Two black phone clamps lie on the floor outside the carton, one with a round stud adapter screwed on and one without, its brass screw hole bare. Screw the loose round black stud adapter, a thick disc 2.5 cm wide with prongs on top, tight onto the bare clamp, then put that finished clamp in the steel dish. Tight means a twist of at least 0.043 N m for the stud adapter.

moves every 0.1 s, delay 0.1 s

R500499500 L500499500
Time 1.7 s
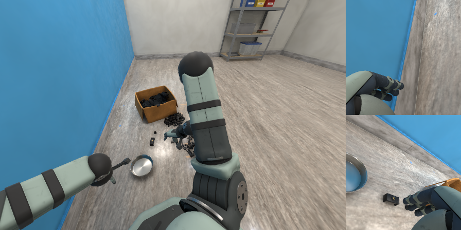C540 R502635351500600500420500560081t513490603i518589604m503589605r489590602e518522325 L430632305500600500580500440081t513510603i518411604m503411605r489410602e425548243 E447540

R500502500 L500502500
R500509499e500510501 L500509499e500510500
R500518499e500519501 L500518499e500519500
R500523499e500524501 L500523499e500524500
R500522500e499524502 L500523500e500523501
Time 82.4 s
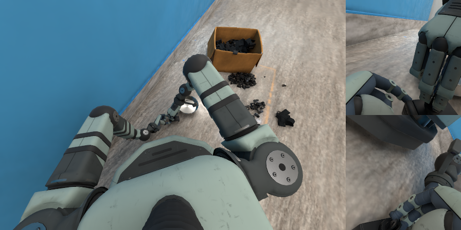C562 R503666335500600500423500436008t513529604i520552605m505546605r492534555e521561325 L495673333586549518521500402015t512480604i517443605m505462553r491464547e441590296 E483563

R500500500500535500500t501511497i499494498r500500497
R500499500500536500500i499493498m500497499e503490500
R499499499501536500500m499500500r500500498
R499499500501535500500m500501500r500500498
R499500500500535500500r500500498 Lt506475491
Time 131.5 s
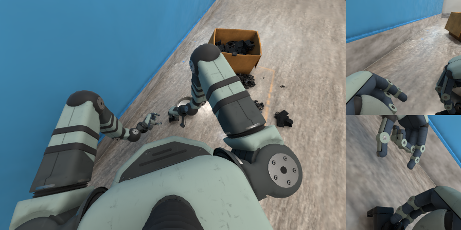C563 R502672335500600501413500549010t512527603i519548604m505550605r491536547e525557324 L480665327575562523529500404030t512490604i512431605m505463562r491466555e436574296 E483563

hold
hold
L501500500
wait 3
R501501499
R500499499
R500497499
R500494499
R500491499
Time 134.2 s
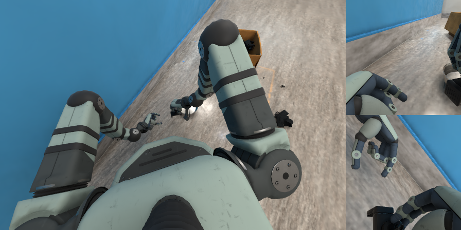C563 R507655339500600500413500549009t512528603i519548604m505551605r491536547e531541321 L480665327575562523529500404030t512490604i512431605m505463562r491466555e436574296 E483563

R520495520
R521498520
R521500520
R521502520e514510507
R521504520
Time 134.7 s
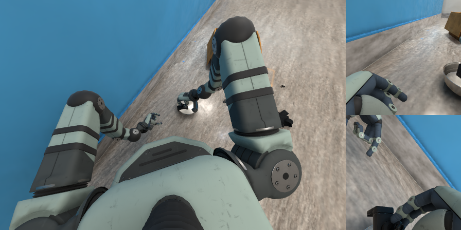C563 R517654348500600500413500549009t512528603i519548604m505551605r491536547e538541323 L480665327575562523529500404030t512490604i512431605m505463562r491466555e436574296 E483563

R520506518
R517507516
R511509511
R507510507
R504514504
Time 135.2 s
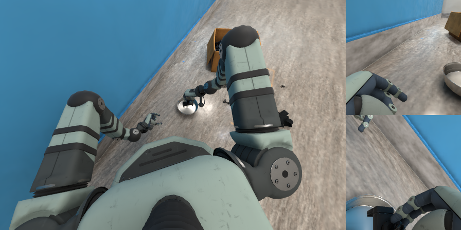C563 R526663361500600500412500548009t512528603i519548604m505551605r491536547e545553330 L480669330575562523530500405030t512490604i512431605m505463562r491466555e437579299 E483563

R503516503
R501519501
R501518500
R500511500
R500503500
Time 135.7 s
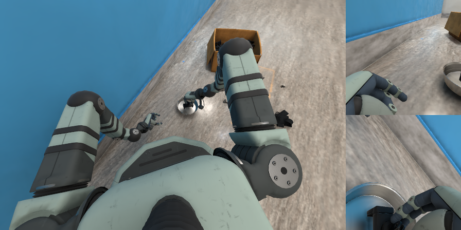C563 R527672362500600500412500548009t512528603i519548604m505551605r491536547e546561332 L480669330575563523530500405030t512490604i512431605m505463562r491466555e437578299 E483563

hold
hold
R500501500
R500504500
R500505500
R501505500
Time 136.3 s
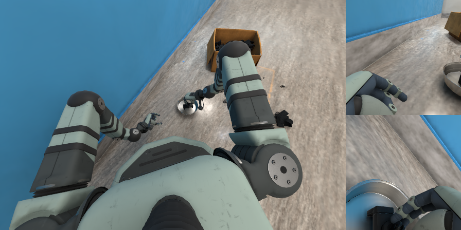C563 R527673362500600500412500548009t512527603i519548604m505551605r491536547e546562332 L480669330575562523530500405030t512490604i512431605m505463562r491466555e437578299 E483563

R501506500
R501507500
R501508500
hold
R501508499
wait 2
R501505499
R501502499
R501500499
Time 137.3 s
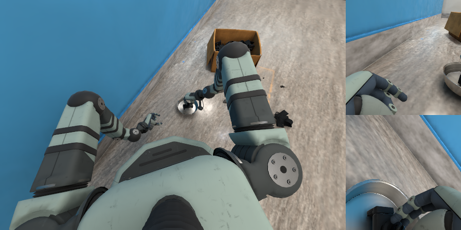C563 R527673363500600500412500548010t512527604i519548604m505550605r491536547e546562333 L480669331575562523530500405030t512490604i512431605m505463562r491466555e437579299 E483563

R501499499
hold
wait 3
Rt502518493r500501500
Rt502511496i499498498m499496497r500500502
Rt501496500i500510501m500508500r501498505
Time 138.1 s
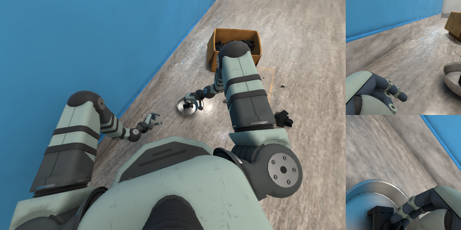C563 R527673362500600500412500548010t512527603i519548604m505551605r491536547e546562332 L480669330575562523530500405030t512490604i512431605m505463562r491466555e437578299 E483563

Rt500485501i501518501m500515500r500499506
Rt500481501i501518501m500517501r500499505
Rt500481501m500511501r500499504
Rt500486500i500504500m500504500
Rt500490500
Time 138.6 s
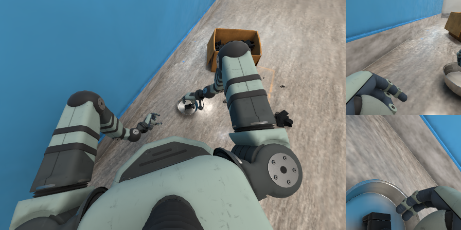C563 R527673362500600500412500548046t513509604i520568605m505568605r491533555e546562332 L480669330575562523530500405030t512490604i512431605m505463562r491466555e437579299 E483563

R500499499
R500491500t500497500
R500481500t500499500
R500472500t500504500
R500469499t500506500
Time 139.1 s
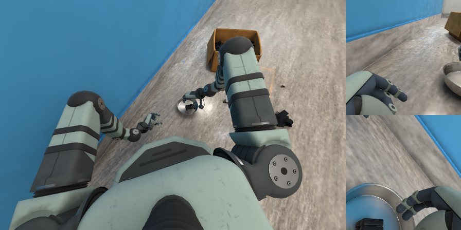C563 R527668362500600500412500548051t513504604i520568605m505568605r492533555e546559332 L480669330575562523530500405030t512490604i512431605m505463562r491466555e437579299 E483563

R501468497t500506500
R502468494
R504469491
R506471488
R507474487
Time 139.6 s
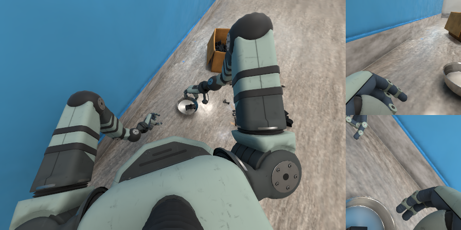C563 R529650359500600500412500548045t513511604i520568605m505568605r492533555e546541326 L480669330575562523530500405030t512490604i512431605m505463562r491466555e437579299 E483563

R506478488
R503487493
R501495497
hold
hold
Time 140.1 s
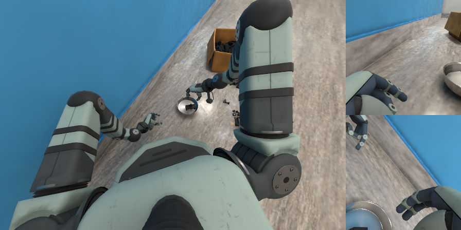C563 R531645355500600500412500548044t513511604i520568605m505568605r492533555e547536323 L480669330575562523530500405030t512490604i512431605m505463562r491466555e437579299 E483563

hold
hold
hold
hold
hold
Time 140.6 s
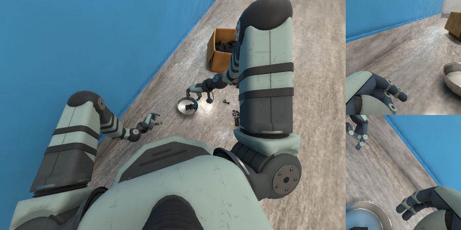C563 R531645355500600500412500548044t513511604i520568605m505568605r492533555e547536323 L480669330575562523530500405030t512490604i512431605m505463562r491466555e437579299 E483563

hold
hold
hold
hold
hold
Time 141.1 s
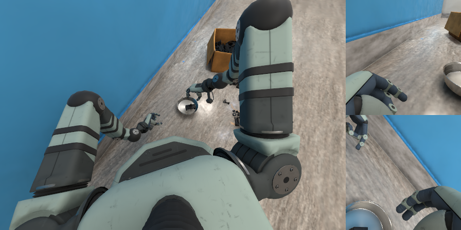C563 R531645355500600500412500548044t513511604i520568605m505568605r492533555e547536323 L480669330575562523530500405030t512490604i512431605m505463562r491466555e437579299 E483563

done
